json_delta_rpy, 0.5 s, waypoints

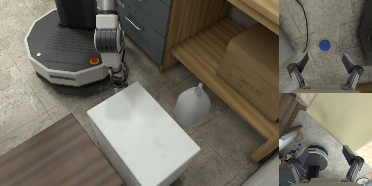R 679 -248 731, 0 0 -100, 0 -100 0, 96. L 275 300 91, 0 0 -100, -90 -44 0, 96. Camera 1028 467 1290, -55 -4 -83, -12 99 3

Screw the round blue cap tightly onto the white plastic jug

{"right": {"position": {"x": 0.0, "y": 0.2, "z": 0.0}}, "left": {"position": {"x": 0.9, "y": 4.9, "z": -75.7}, "grip": 0.73}}
